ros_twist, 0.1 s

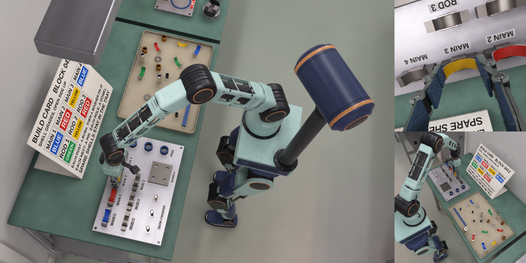R 510 297 69, 0 0 -100, -1 100 0, 52. Base. Camera 256 789 1641, 0 -43 -90, -97 -21 10

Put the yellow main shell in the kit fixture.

twist: {linear: {x: 0.000, y: 0.000, z: 0.000}, angular: {x: 0.00, y: 0.00, z: 0.00}}
gripper: {position: 0.067}
cmd_vel: {linear: {x: 0.000, y: 0.000}, angular: {z: 0.00}}
